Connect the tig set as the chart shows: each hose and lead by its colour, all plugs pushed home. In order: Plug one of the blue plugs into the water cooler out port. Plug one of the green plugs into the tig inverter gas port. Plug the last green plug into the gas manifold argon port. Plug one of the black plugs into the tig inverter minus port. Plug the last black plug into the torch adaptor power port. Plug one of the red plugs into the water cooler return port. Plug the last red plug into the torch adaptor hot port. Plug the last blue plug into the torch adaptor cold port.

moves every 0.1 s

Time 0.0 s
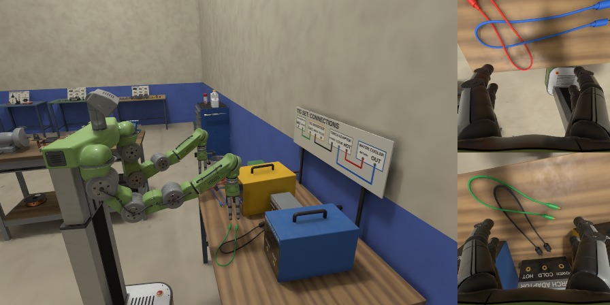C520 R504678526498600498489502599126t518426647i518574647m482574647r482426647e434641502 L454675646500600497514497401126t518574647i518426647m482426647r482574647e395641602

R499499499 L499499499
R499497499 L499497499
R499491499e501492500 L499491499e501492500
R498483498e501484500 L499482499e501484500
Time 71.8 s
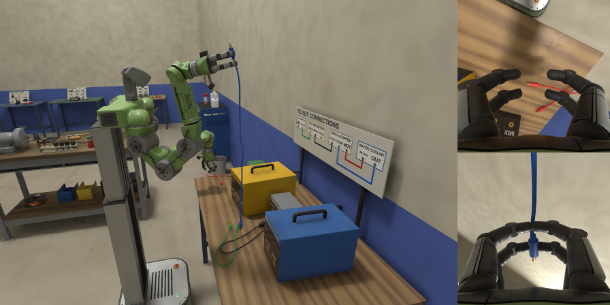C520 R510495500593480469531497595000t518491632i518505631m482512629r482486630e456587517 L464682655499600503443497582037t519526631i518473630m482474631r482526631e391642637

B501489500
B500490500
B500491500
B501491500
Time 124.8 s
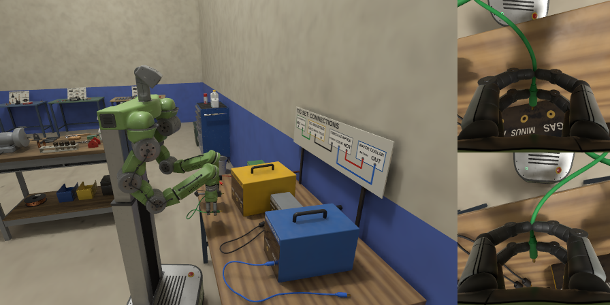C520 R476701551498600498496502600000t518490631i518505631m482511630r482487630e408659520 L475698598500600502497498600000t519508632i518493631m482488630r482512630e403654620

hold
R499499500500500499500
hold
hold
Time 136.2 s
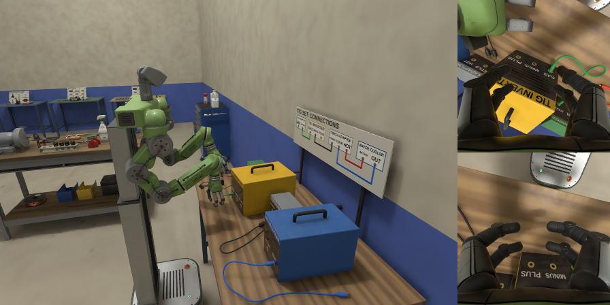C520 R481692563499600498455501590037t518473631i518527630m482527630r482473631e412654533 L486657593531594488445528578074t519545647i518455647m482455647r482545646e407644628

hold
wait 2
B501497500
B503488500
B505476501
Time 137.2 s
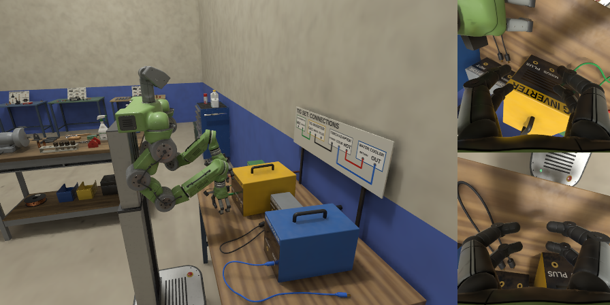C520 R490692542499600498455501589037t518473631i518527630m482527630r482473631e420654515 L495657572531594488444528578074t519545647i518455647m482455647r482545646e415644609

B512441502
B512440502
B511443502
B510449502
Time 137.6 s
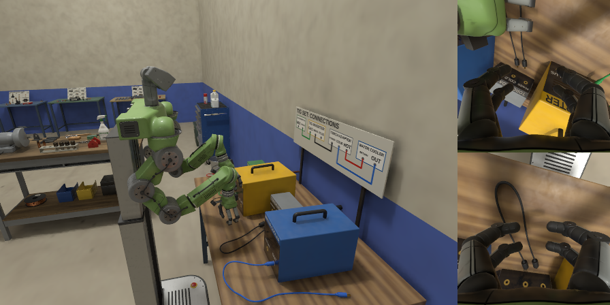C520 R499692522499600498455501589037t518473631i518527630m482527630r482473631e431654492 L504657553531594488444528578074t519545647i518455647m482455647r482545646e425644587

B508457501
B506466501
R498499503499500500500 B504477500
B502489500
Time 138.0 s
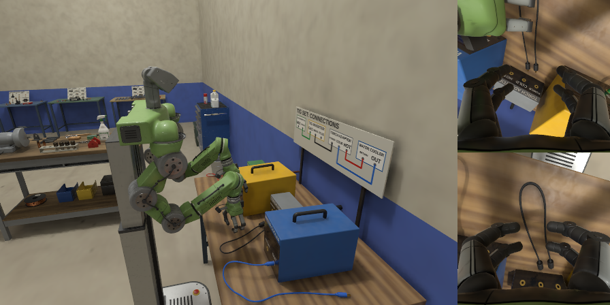C520 R506692507499600498454501589037t518473631i518527630m482527630r482473631e437654478 L511657538531594489444528578074t519545647i518455647m482455647r482545646e430644573

hold
hold
hold
hold
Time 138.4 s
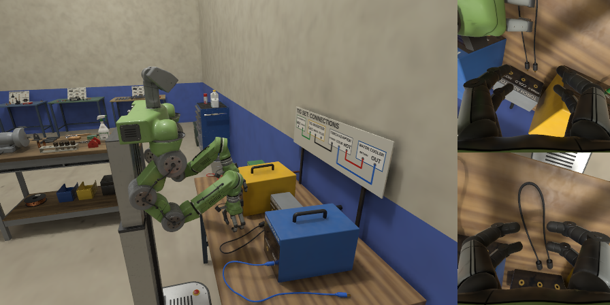C520 R505692509499600497454502589037t518473631i518527630m482527630r482473631e438654478 L510657539531594488444528578074t519545647i518455647m482455647r482545646e431644572

hold
hold
hold
hold
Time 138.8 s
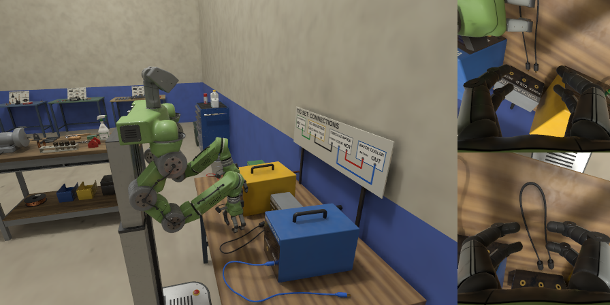C520 R506692508499600498454501589037t518473631i518527630m482527630r482473631e438654478 L510657538531594489444528578074t519545647i518455647m482455647r482545646e431644572

hold
R499503501 L507511502502500505500
R500506500 L517525501505500510500
L527539500507500515500
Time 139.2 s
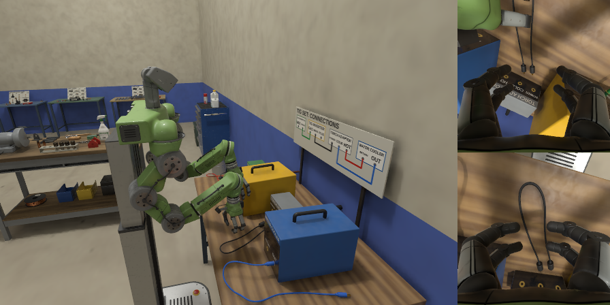C520 R505693508499600497454502589037t518473631i518527630m482527630r482473631e438655478 L515664539521597493442519579074t519545647i518455647m482455647r482545646e435643570

L532549500508500518500
L535554503507500517500
L535554505505500513500
L530552508503500506500
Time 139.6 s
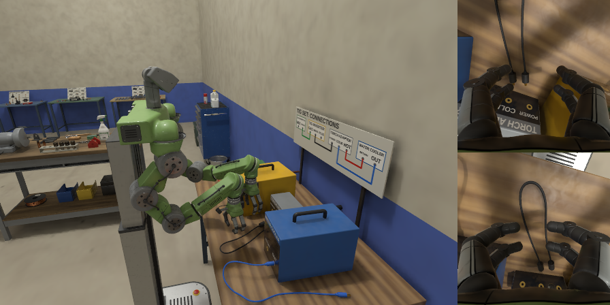C520 R506694508499600498454502589037t518473631i518527630m482527630r482473631e438655478 L529687541497600502439497580074t519545647i518455647m482455647r482545646e455641565

L524547511
Re500499500 L514536509e509520502
L506523505
L502513501
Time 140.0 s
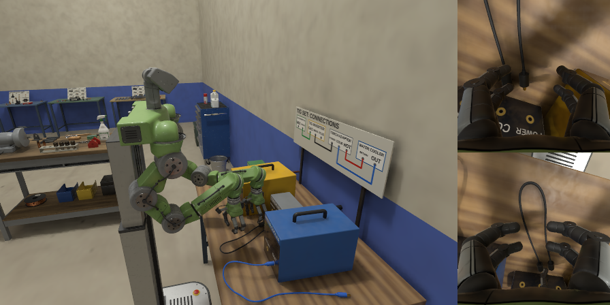C520 R506694508499600498454502589037t518473631i518527630m482527630r482473631e437655478 L535701544498600502440497580074t519545647i518455647m482455647r482545646e460648565

L501506500
hold
hold
hold
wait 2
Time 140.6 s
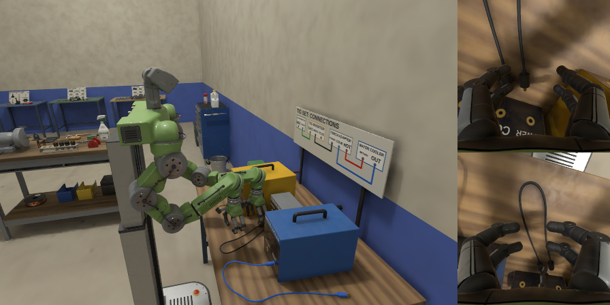C520 R506694508499600498454502589037t518473631i518527630m482527630r482473631e437655478 L535702543499600502440497580074t519545647i518455647m482455647r482545646e460648565

hold
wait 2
L498512502
L497523504
L497525504
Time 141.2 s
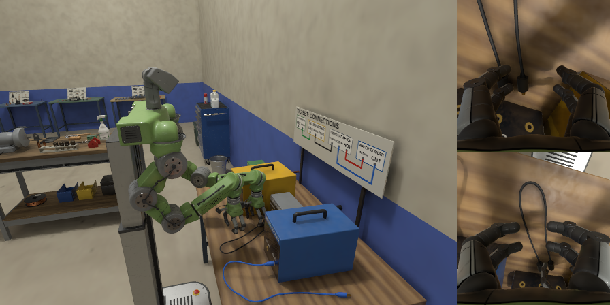C520 R506694508499600498454502589037t518473631i518527630m482527630r482473631e437655478 L535707544498600502440497580074t519545647i518455647m482455647r482545646e459650566

L499517500
L503509495
L506502490
L508499487
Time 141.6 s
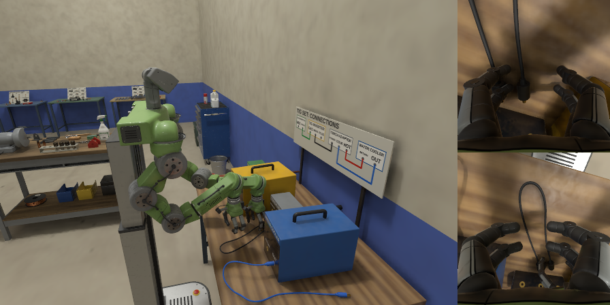C520 R506694508499600498454502589037t518473631i518527630m482527630r482473631e437655478 L536711542498600502440497580074t519545647i518455647m482456646r482545646e461651565

L507500487t500497497i500502498m500503496r500497497
L505500493t500495495i500504495m500505494r500495495
L501501499t500495493i500505493m500505493r500494493
L499505502t500495493i500505493m500504493r500495493
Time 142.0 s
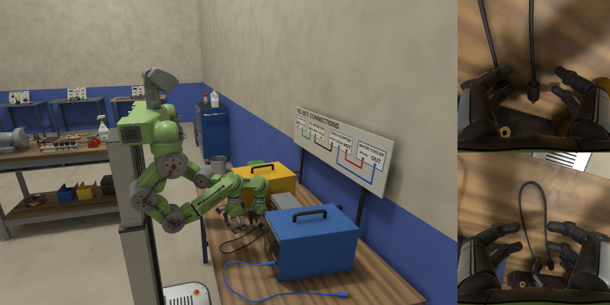C520 R506694508499600498454502589037t518473631i518527630m482527630r482473631e437655478 L539712539498600502440497580064t519540642i518460642m482461641r482539642e464650563

L498509503t500496494i500504493m500504493r500496493
L498509502t500497496i500504493m500505493r500496493
L499507501t500498497i500504493m500505494r500496493
Li500505495m500505497r500495496
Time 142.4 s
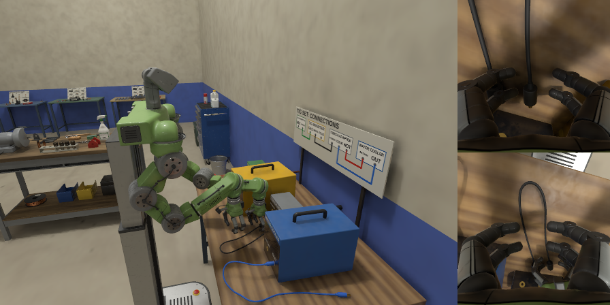C520 R506694508499600498454502589037t518473631i518527630m482527630r482473631e437655478 L538715540499600502440498580053t519535635i518466633m482468632r482533633e463651563

R499500500 Lt500498497i500505497m500504499r500495498
L499500500t500497496i500505499m500504500r500495500
Lt500496497i500504500m500505500r500495500
Lt500496498i500505500m500505500r500495500
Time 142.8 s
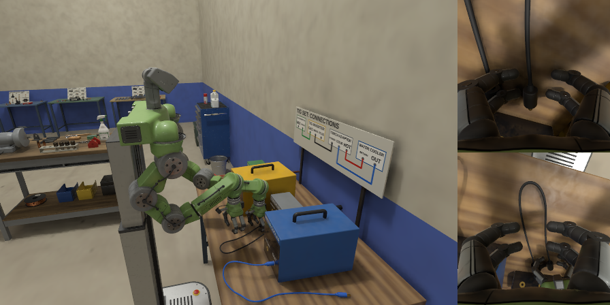C520 R506694508499600498454502589037t518473631i518527630m482527630r482473631e437655478 L538716540498600502440497580044t519532631i518472631m482473631r482527631e463651563

Lt500496500i500505500m500505500r500495500
L499499501t500497500i500505500m500505500r500495500
Lt500494500i500505500m500506500r500495500
Li500505500m500505500r500495500
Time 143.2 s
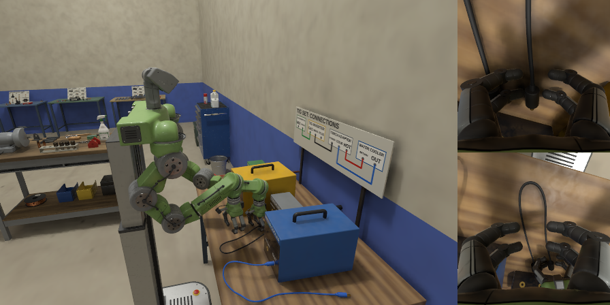C520 R506694508499600498454502589037t518473631i518527630m482527630r482473631e437655478 L538716540499600502440497580034t519527631i518477631m482479631r482522631e463651563

Lt500495500i500505500m500506500r500495500
Lt500496500i500505500m500506500r500495500
Lt500496500i500505500m500500499r500500499
Lt500496500i500505500m500500499r500500499
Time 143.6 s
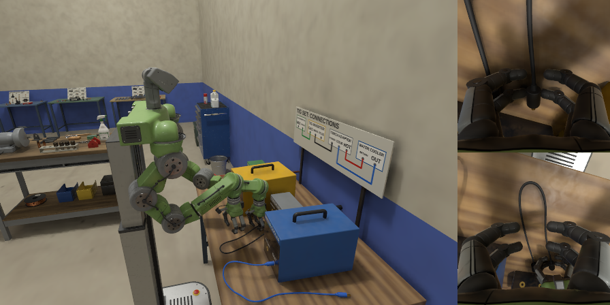C520 R506694508499600498454502589037t518473631i518527630m482527630r482473631e437655478 L538716540499600502440497580023t519522631i518482631m482482632r482519632e463651563

Lt500495500i500505500
Lt500495500i500505500
Lt500496500i500505500
Lt500496500i500505500
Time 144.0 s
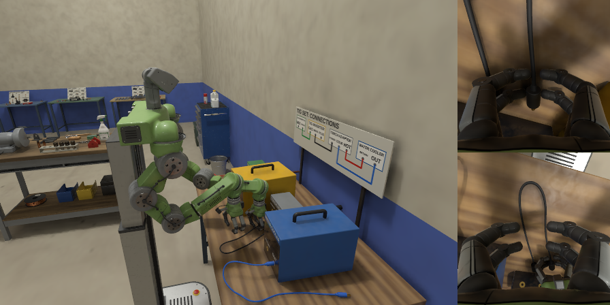C520 R506694508499600498454502589037t518473631i518527630m482527630r482473631e437655478 L538716540498600502440497580010t519515631i518489631m482481631r482520631e463651563

Lt500497500i500505500
Lt500496500i500506500
Li500506500
Lt500496499i500506499
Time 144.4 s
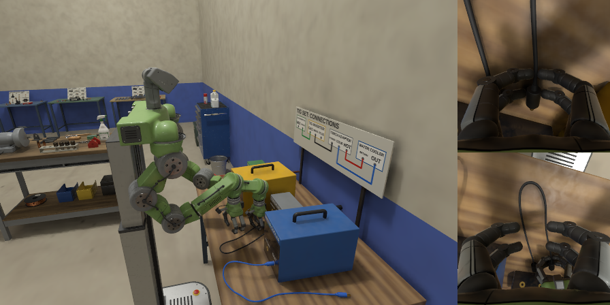C520 R506694508499600498454502589037t518473631i518527630m482527630r482473631e437655478 L538716540499600502440497580003t519512632i518493632m482481631r482520631e463651563

Lt500495499i500502499
Lt500498497i500506496m500504498r500496498
Lt500490492i500518487m500517491r500483491
Lt500483486i500528477m500527482r500473483
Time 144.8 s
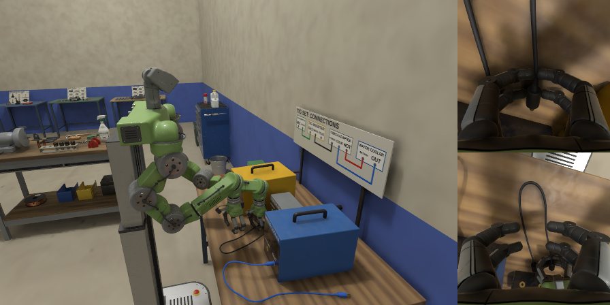C520 R506694508499600498454502589037t518473631i518527630m482527630r482473631e437655478 L538716540498600502440497580002t519512631i518494631m482483630r482519630e463651563

Lt500479484i500530473m500529479r500470479
hold
Lt499480486i500530475m500527481
Lt499481486r500471480
hold
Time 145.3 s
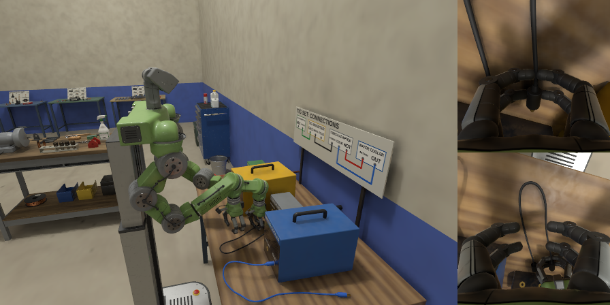C520 R506694508499600498454502589037t518473631i518527630m482527630r482473631e437655478 L538716540498600502440497580000t518511630i518495630m482484629r482518629e463651563

hold
L497490500
L495478500
L485468501500498500500
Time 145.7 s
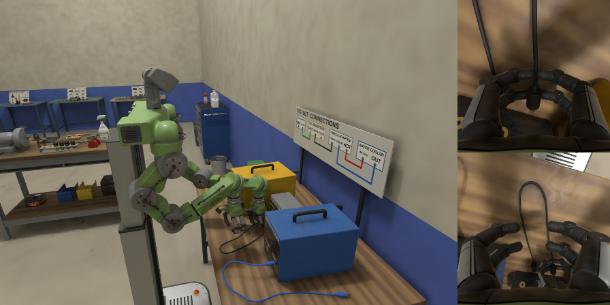C520 R506694508499600498454502589037t518473631i518527630m482527630r482473631e437655478 L537710540499600502439498580000t518511630i518495630m482484629r482518629e462651564

L473463504500497501500
L462466506500496501500
L455473508500496501500
R507501506e508497503 L450484511500495501500e458503512
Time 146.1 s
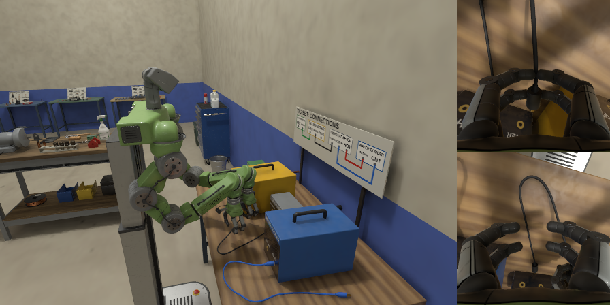C520 R506694508499600498454501589037t518473631i518527630m482527630r482473631e437655478 L521697542499600502435498576000t518511630i518495630m482484629r482518629e449649567

R520504513500498500500e520497508 L447494515500494501500e454507515
R534509520500496500500e533498515 L450504521500494501500
R545514526500495499500e543501520 L455512529500493502500
R553514529500494499500 L467514537500493502500
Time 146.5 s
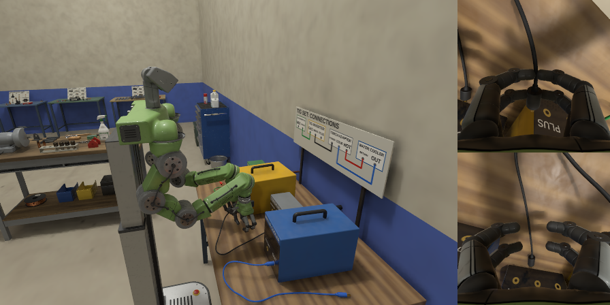C520 R521698517498600497449502586037t518473631i518527630m482527630r482473631e450654484 L502699552499600501428498569000t518511630i518495630m482484629r482518629e429653573

R557512529501494499500 L479514543500494502500
R557511527501494498500 L489510538501496501500
R553512524501495498500 L496506527501498501500
R539513517501496498500 L499502514i500529475
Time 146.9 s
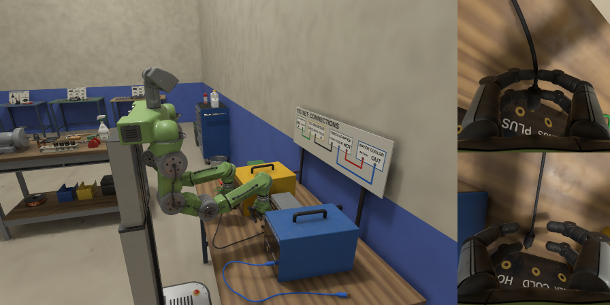C520 R544704529498600497443501582037t518473631i518527630m482527630r482473631e472653494 L498703566498600501425498566000t518511630i518495630m482484629r482518629e421655576

R521514508 L499500505
R508511502 L498499500501499500500
R502505500 L498499499
hold
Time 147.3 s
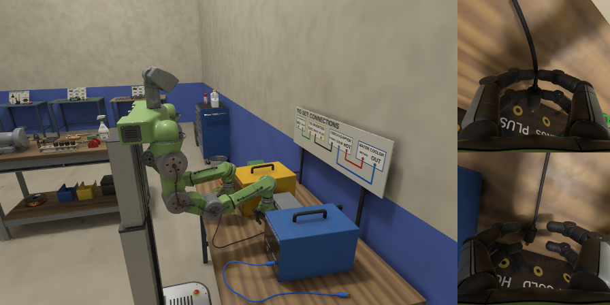C520 R548708530499600498442502581037t518473631i518527630m482527630r482473631e477653496 L498703567498600502424497565000t518511630i518495630m482484629r482518629e421655576

hold
hold
hold
hold
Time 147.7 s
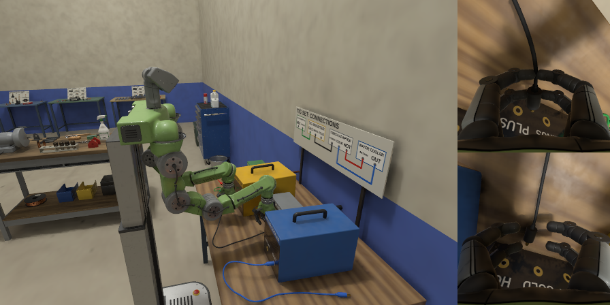C520 R548708530500600498442502581037t518473631i518527630m482527630r482473631e477654496 L498703567498600502424497565000t518511630i518495630m482484629r482518629e421655576

R499500499500502500500t500501500r500501500 L499499500
R498503500500512500500t500502500i500498500m500498500r500502500
R497507500500523500500t500506498i500492497m500492497r500508497
R498516500500523500500t500501500i500498500m500498500r500502500
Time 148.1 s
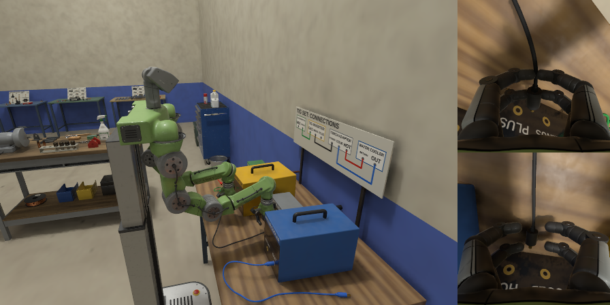C520 R548709530499600498457502590032t518476630i518524630m482525630r482476630e476655496 L498703567498600502424497565000t518511630i518495630m482484629r482518629e421655576

R499523500500517500500t500505498i500493497m500493497r500508497
R499521500500509500500t500498501i500503502m500502502r500497502
R499513499t500500501i500499501m500499501r500501501
R499507499t500503501i500497502m500497502r500503502
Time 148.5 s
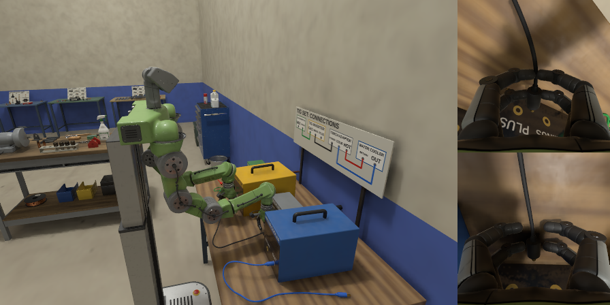C520 R548718529498600498471502596029t518477630i518522630m482522630r482478630e476658496 L498703567498600502424497565000t518511630i518495630m482484629r482518629e421655576

R499503499i500496501
R499501500t500505500i500496500m500495500r500505500
Rt500504500i500495500m500499500r500500499
Ri500495500m500500499r500500499
